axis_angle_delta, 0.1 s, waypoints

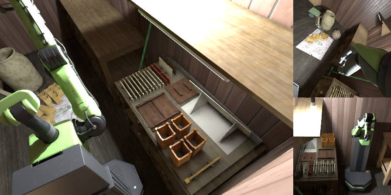R 551 -100 603, -16 -13 -98, 98 12 -18, 14, tips 15 32 124, 24 61 125, 6 61 126, -10 40 66. Base. Camera -409 -276 1054, 57 -20 -80, -43 -90 -8

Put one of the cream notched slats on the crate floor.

position: 0.3 0.0 -0.1; rotation: 0.70 -0.61 -0.38 0.5; gripper: 1.4; thumb: 0.0 0.1 -0.1; index: 0.0 0.0 0.0; middle: 0.0 0.0 0.0; ring: 0.0 0.0 0.0
base: 5.3 -0.1 -2.7
